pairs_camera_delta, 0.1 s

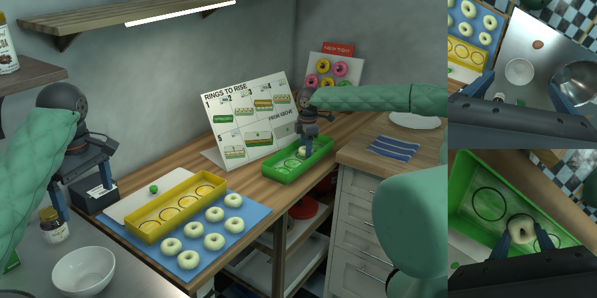R 315 1 1470, 4 88 48, 16 47 -87, 48. L -287 104 797, 4 88 48, -48 44 -76, 110. Base. Camera 759, -4 -88 -48

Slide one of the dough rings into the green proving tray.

R: position x=-2 y=+1 z=+3 grip=-1 | L: position x=+0 y=+0 z=+0 | base forward=+0 left=+0 turn_left=+0.0
